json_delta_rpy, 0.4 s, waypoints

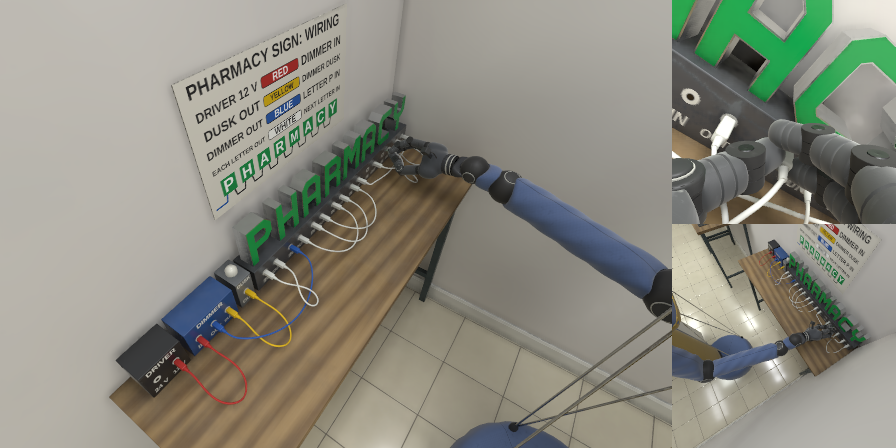R 817 -464 904, 96 -13 -25, 4 -82 57, 0, tips 0 -11 175, 15 -2 175, -15 13 178. Base. Camera 427 470 1608, 38 -58 -72, -83 -56 1

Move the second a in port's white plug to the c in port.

{"arm": {"position": {"x": 6.0, "y": -9.5, "z": -23.6}, "rotation": {"roll": -0.1, "pitch": 0.1, "yaw": 0.0}, "thumb": {"thumb_x": 0.0, "thumb_y": 23.1, "thumb_z": -12.8}, "index": {"index_x": 0.0, "index_y": -12.9, "index_z": -7.2}, "middle": {"middle_x": 0.0, "middle_y": -22.5, "middle_z": -10.6}}}
